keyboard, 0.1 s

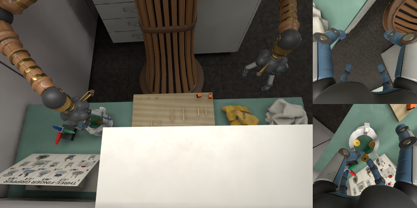R -443 937 272, 1 100 1, -1 1 -100, 19, tips 0 -19 178, 116 0 177, 0 20 178, -115 0 177. L 455 1016 515, 0 100 0, -100 0 2, 150, tips 0 85 179, 85 0 179, 0 -84 179, -84 0 179. Base. Camera 1125, -10 94 34, 99 10 0

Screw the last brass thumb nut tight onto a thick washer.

R> a6 f10 s2 e1 x15
